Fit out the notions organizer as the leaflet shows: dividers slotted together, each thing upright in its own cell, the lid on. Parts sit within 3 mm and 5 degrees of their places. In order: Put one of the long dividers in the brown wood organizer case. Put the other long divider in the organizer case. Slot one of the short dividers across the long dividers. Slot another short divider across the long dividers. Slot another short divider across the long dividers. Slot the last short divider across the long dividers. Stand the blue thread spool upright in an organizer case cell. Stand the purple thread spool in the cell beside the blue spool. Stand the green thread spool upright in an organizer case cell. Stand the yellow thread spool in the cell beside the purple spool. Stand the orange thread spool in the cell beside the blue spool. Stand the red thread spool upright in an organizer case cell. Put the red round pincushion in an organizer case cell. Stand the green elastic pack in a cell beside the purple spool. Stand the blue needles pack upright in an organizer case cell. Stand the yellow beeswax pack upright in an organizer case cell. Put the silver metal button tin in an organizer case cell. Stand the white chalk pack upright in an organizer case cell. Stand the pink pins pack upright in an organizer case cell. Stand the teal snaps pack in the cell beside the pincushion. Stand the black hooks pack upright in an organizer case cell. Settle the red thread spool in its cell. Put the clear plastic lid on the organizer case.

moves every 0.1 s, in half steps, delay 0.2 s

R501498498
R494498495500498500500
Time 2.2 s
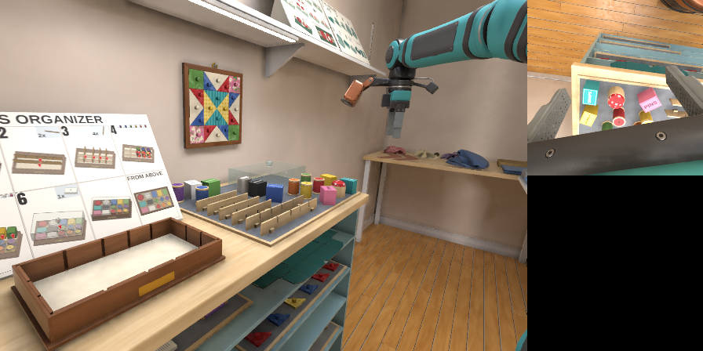C513 R600516466500600500471500404110

R483500489500492500500
R464502481500486500500
R445504473500478500500
R424506463500470500500
R406506456502462501500
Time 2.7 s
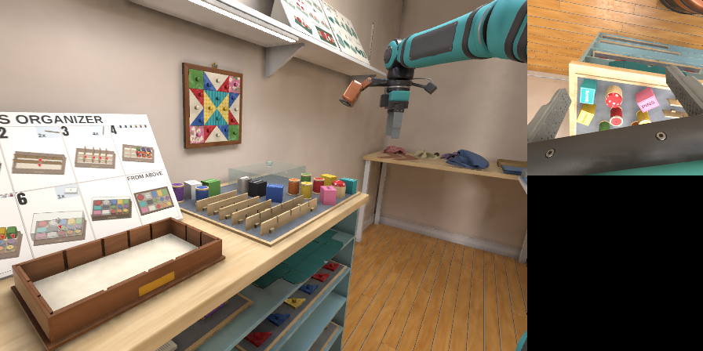C513 R597517465500600500475500403110

R393508450502456501500
R387508445502454501500
R383508444499452502500
R381510443499452502500
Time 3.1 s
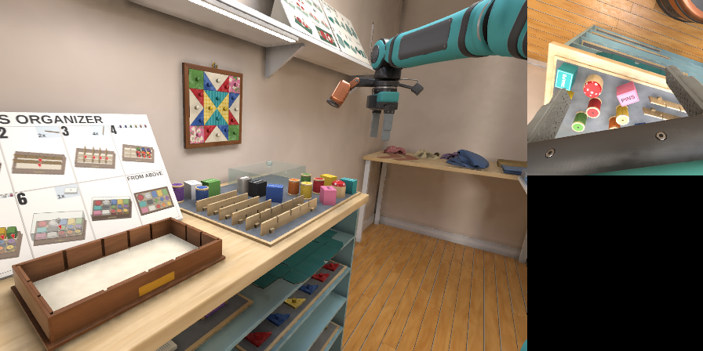C513 R584518459500600500494500400110

R381510443499452502500
R380512445500452503500
R380512445500452503500
R380510447500452503500
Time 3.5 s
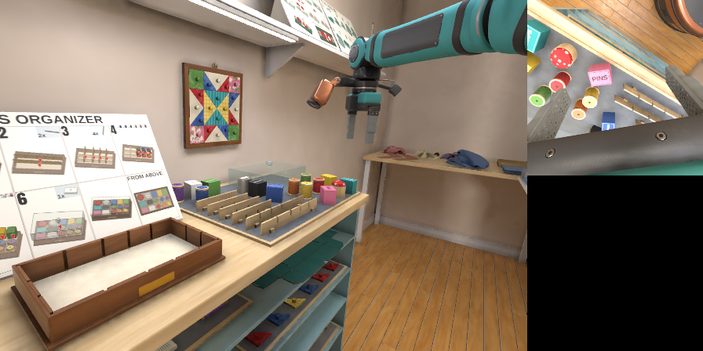C513 R563520451500600500522500402110

R387508448499456502500
R399508453500460500500
R415506461500468500500
R435504469500474503500
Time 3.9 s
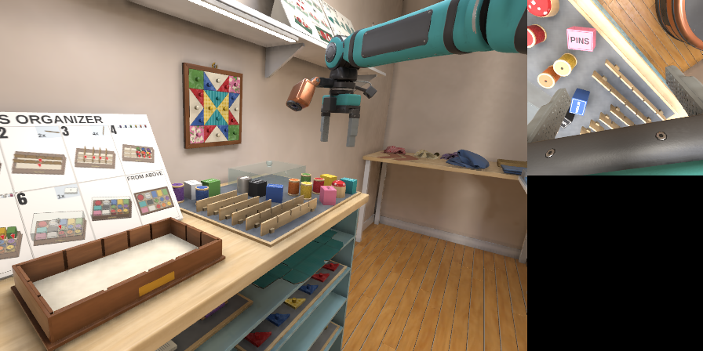C513 R546522444500600500544500410110

R455500479500482503500
hold
R491498492
hold
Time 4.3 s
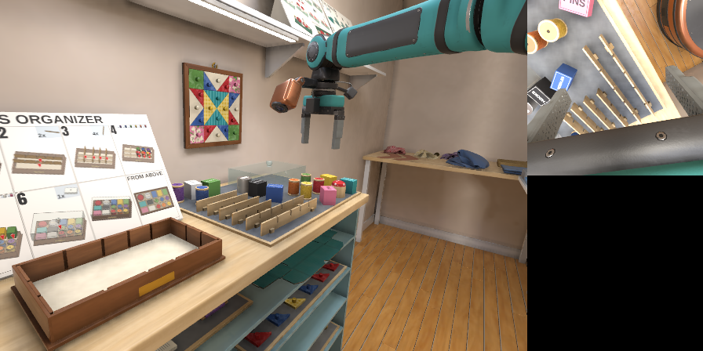C513 R537523440500600500554500416110

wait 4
R503496497
R502494494
hold
hold
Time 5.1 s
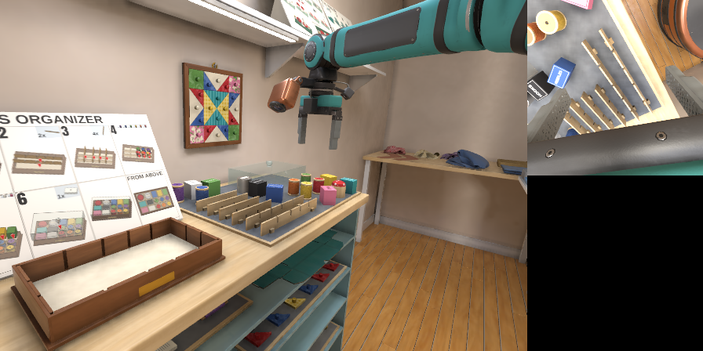C513 R537523440499600500555501416110

hold
R500498497500500500494
R494506495500496500500
R485514493500494500487
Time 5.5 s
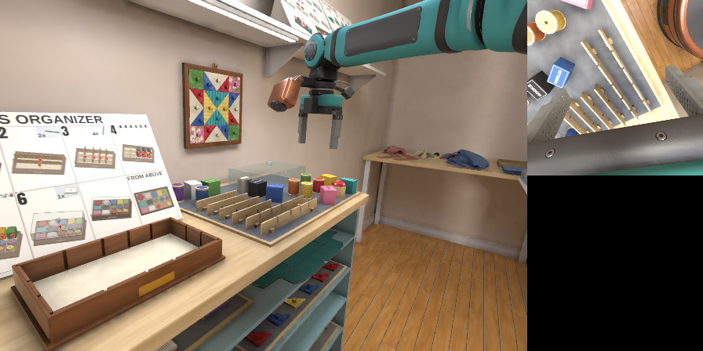C513 R537523439499600500555501416104

R473528488500488500500
R460540482500484500481
R445554478500478500500
R435564475500474500481
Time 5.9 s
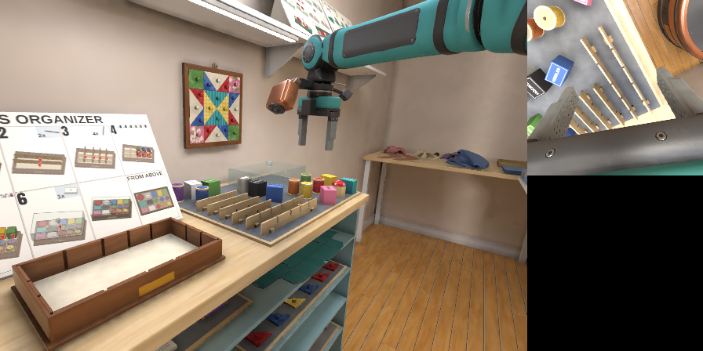C513 R534525439499600500558500418081

R428572471500470500500
R425578472500470500484
R428582471500470500500
R432586475500474500494
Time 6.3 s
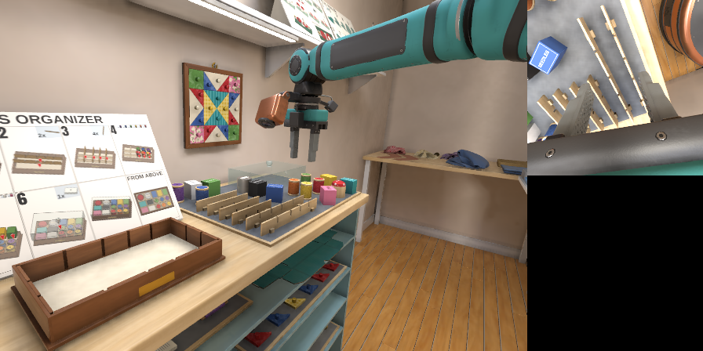C513 R523537435500600500570500428036

R450586479499480502500
R467580483
R483566489499494502500
R492550494
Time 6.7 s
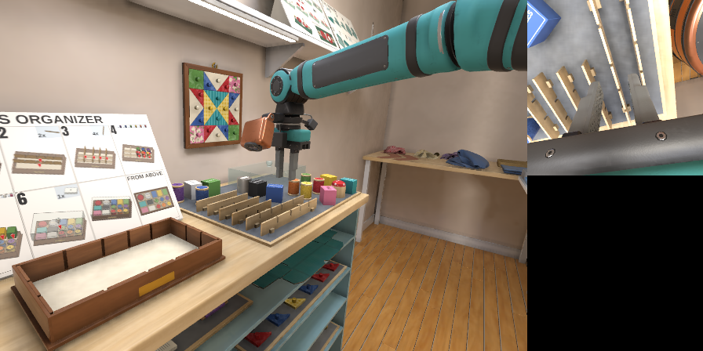C513 R515548432500600500577500436030

R498532496500498500500
R500516497500498500503
hold
R501500498500500500495
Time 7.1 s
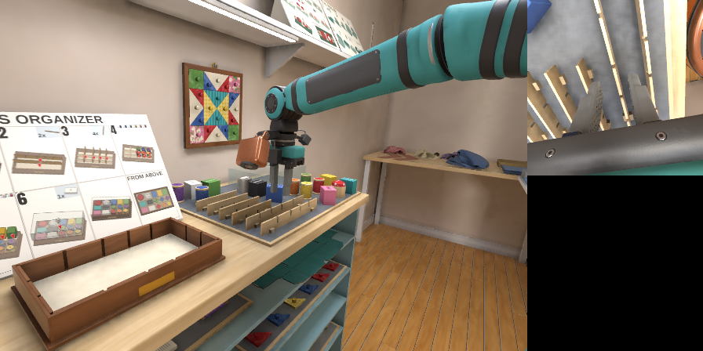C513 R513556432500600500578500438033

hold
R501498498
hold
hold
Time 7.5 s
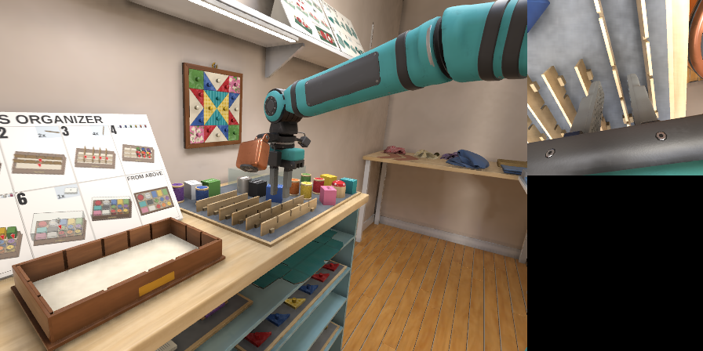C513 R513557432500600499578499438028

R501504496
R501512496502500501495
R501526496
R500536497502500501497
R500542497
R501544496
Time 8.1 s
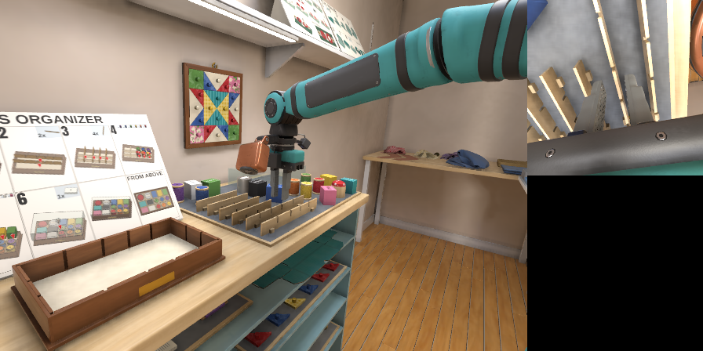C513 R513560431500600500578500438020

R501540496
R501532496
hold
R501510498500500500503
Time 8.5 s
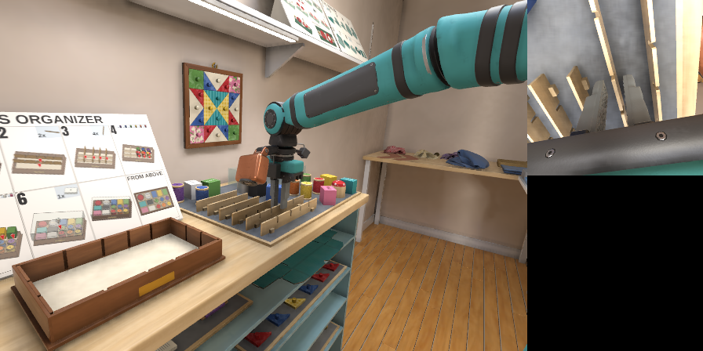C513 R513566431500600500578500438020

hold
R501498498500500500477
hold
hold
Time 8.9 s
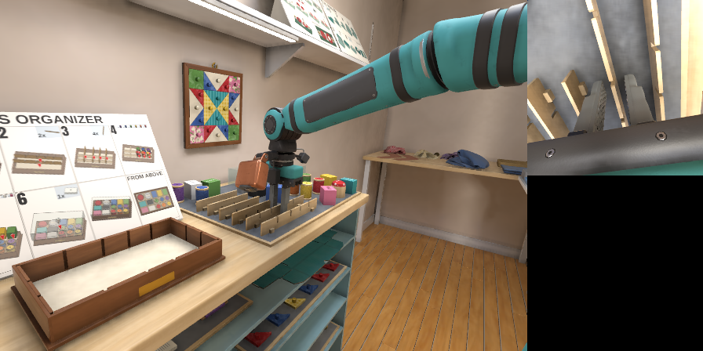C513 R513568431500600500578500438020

hold
hold
hold
R503488497
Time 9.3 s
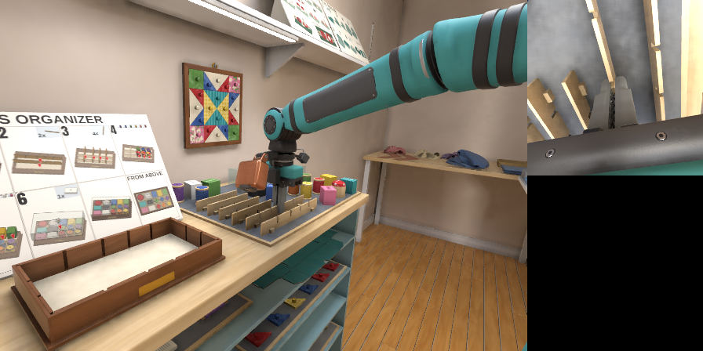C513 R513568431500600500578500438003

R503478497
R503460497
R501446496502502501500
R496430492500510500500
R490420487500518500500
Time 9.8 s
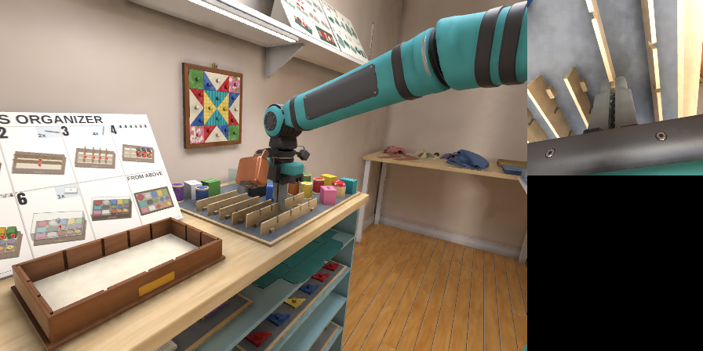C513 R513564431500600500578500438003

R483414480500530500500
R478416474500538500500
R471428466500546500500
R467446462500548500500
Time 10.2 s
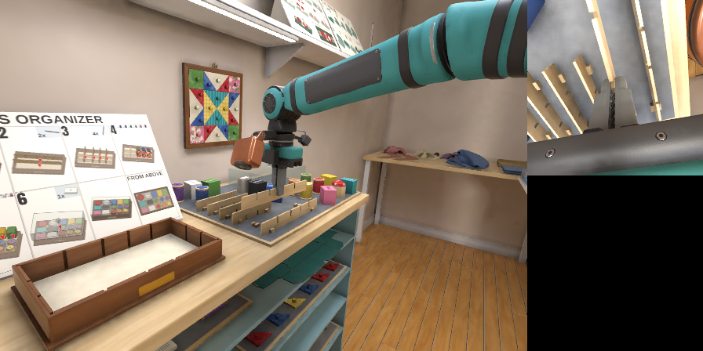C513 R511552429500600500570500429003

R463466459500550500500
R461482460502552501500
R459492458500552503500
R459496456500552503500
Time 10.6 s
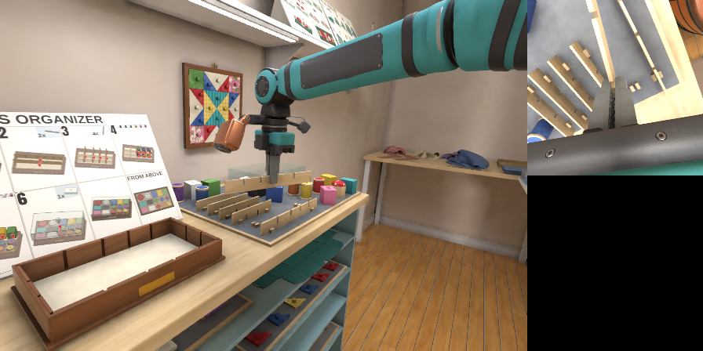C513 R506546424500600500550500413003

R459498456499552502500
R459498456500552500500
R459498456500552500500
R459498456500550500500
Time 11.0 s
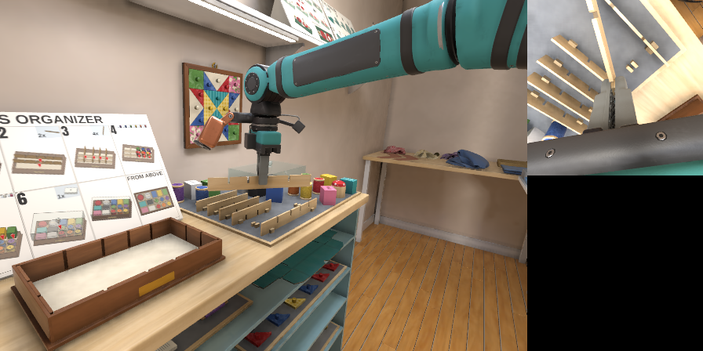C513 R499546418500600500524500403003

R459496456499550502500
R459496456499550502500
R458496457499552502500
R458496457500552500500
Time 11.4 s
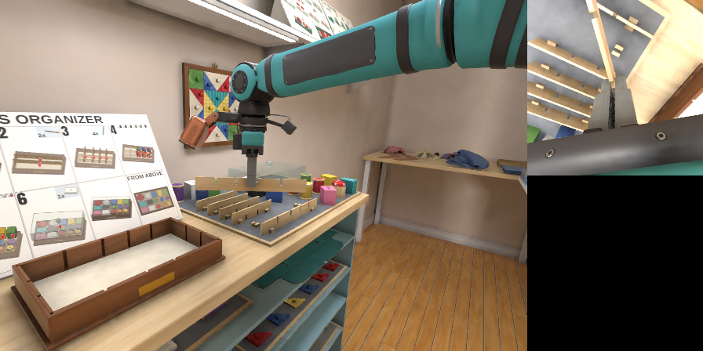C513 R493545411500600500498500400003

R458496457502552501500
R459496456502552501500
R459496456502550501500
R460498457500550500500
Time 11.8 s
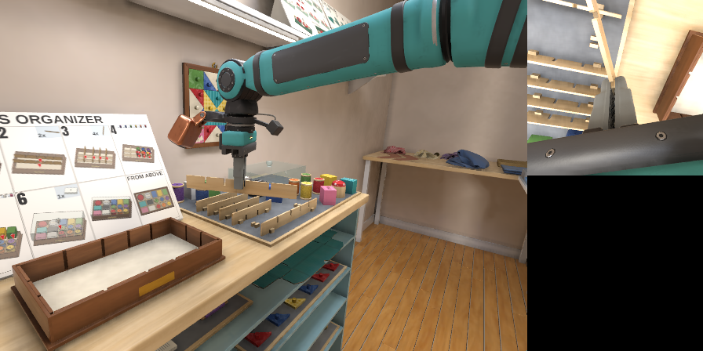C513 R486545405500600500471500404003

R459498458499550502500
R459498458499552502500
R458498457499552502500
R458498457500552500500
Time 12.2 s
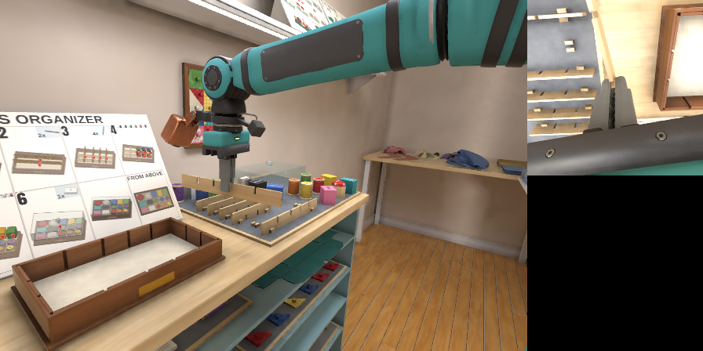C513 R480545399500600500447500415003

R458498457500550500500
R458498457500550500500
R458498457500552500500
R458498457500552500500
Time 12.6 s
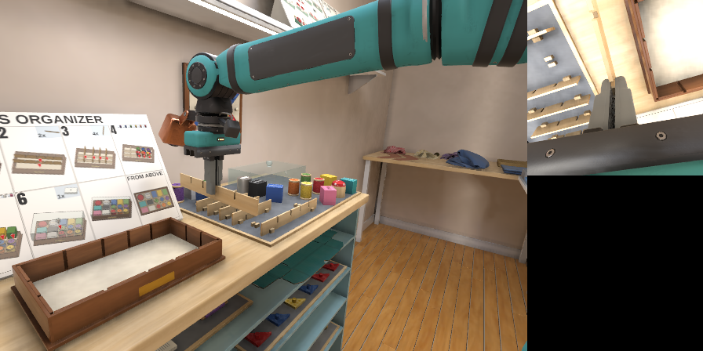C513 R473545392500600500424500435003

R458498457499552502500
R459498456499550502500
R459496456499550502500
R459496456500552500500
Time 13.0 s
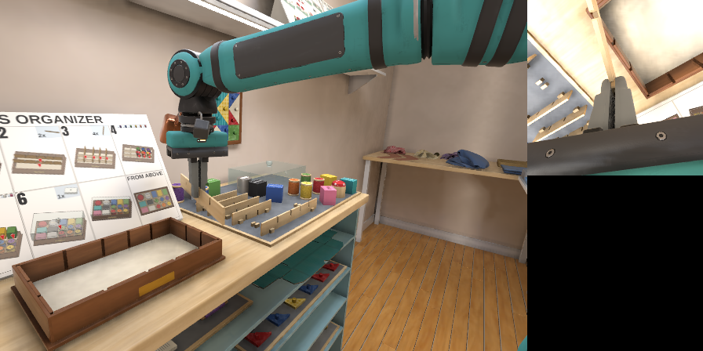C513 R467546387500600500411500455003

R460498457500552500500
R459498456500552500500
R458498457500552500500
R458496457500552500500
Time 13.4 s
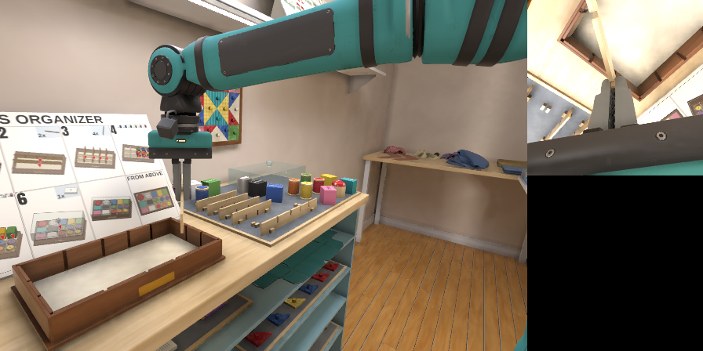C513 R461545381500600500402500481003

R459496458500552500500
R459498458499550502500
R459498458499550502500
R459500458499550502500
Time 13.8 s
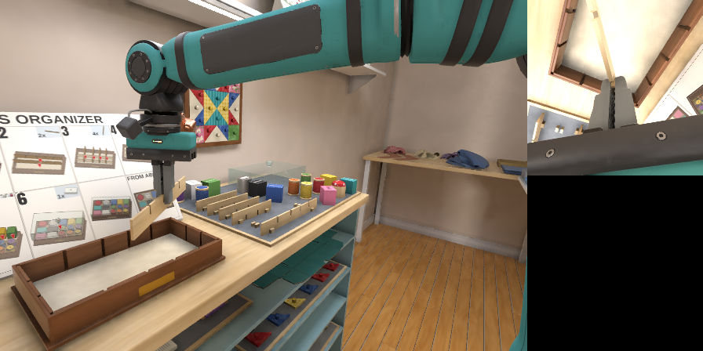C513 R454545375500600501400500508003

R461500460500550500500
R465504461500548500500
R470510465500544500500
R473518470498540499500
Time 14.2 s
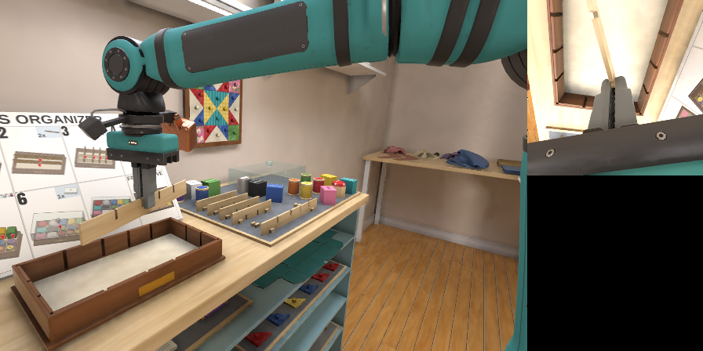C513 R448546369499600501406499533003

R478524477498536499500
R483528480498532499500
R486530483500528500500
R490530484499524502500
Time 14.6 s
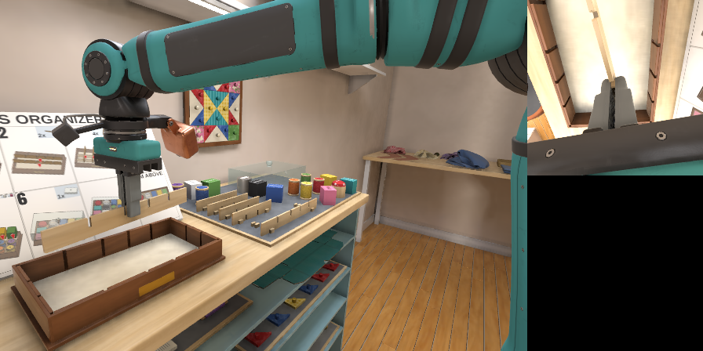C513 R444549365500600500414500551003

R493522489
R497512495500510500500
hold
hold
